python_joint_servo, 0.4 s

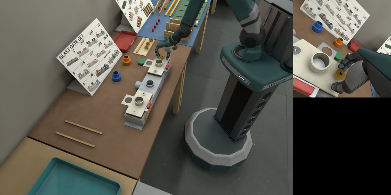R joints 51 31 133 -22 4, 364 -342 922, 4 2 -100, 59 -81 1, 42, tips 13 16 125, 24 73 125, 6 73 125. Torso joints 705. Base. Camera 844 594 1801, -22 -59 -78, -91 40 -4
arm.servo_j([0.883, 0.545, 2.321, -0.381, 0.073])
arm.gripper.move(0.042)
arm.move_thumb(0.013, 0.016, 0.125)
arm.move_index(0.024, 0.073, 0.125)
arm.move_middle(0.006, 0.073, 0.125)
torso.move(0.705)
base.move(0.000, 0.000, 0.000)

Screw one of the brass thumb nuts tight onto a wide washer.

arm.servo_j([0.835, 0.549, 2.329, -0.429, -0.473])
arm.gripper.move(0.029)
arm.move_thumb(0.015, 0.024, 0.125)
arm.move_index(0.024, 0.068, 0.125)
arm.move_middle(0.006, 0.068, 0.125)
